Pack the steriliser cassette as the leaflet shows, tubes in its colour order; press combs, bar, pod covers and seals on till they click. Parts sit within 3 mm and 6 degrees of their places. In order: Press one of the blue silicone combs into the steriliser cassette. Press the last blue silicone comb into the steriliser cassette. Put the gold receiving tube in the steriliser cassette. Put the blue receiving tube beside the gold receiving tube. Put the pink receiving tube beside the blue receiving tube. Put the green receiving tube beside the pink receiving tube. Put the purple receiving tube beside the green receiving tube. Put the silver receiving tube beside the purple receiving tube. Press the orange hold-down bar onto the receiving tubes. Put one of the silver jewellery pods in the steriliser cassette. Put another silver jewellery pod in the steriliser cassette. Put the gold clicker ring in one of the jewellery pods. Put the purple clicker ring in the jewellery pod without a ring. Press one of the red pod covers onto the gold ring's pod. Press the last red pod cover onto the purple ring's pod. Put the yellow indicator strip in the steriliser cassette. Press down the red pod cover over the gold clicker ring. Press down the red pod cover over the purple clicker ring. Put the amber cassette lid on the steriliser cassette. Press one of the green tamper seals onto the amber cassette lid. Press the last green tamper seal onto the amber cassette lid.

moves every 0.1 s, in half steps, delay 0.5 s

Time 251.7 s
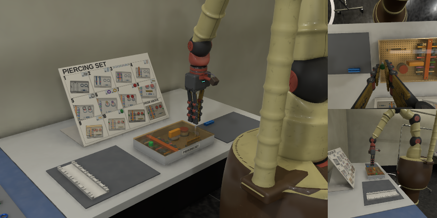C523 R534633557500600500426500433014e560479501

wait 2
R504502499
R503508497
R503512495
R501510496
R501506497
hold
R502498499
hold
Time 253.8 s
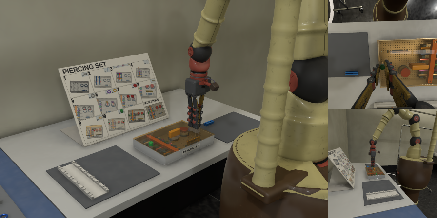C523 R534638556500600500426500433014e558482504

hold
R502496499
R502494499
hold
hold
R502496499
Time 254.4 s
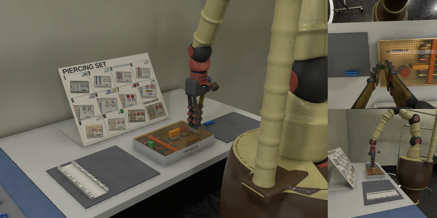C523 R534638556500600500426500433014e558482504

R502498499500500500514
R502498499500500500508
hold
hold
hold
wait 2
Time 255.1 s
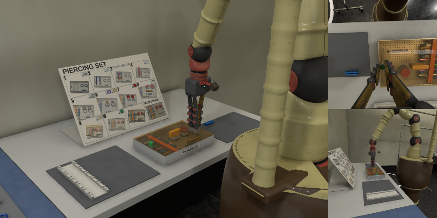C523 R534638556500600500426500433014e559482504

hold
R501492497
R501484497
R499470498
R498458494500500500540
R491444486500500500540
R486436477500500500540
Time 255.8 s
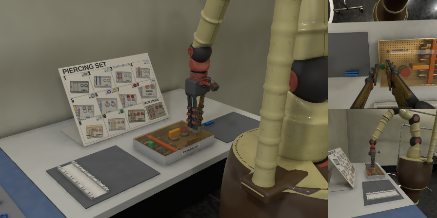C523 R534638556500600500426500433022e559481503

R484442476500500500540
R484452478498500501540
R484450476498500501540
R481442473498500501537
R482444472
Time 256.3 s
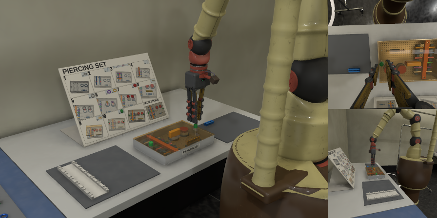C523 R532626553500600501426500433022e561474495

R484454478
R491470484
R495480491
hold
hold
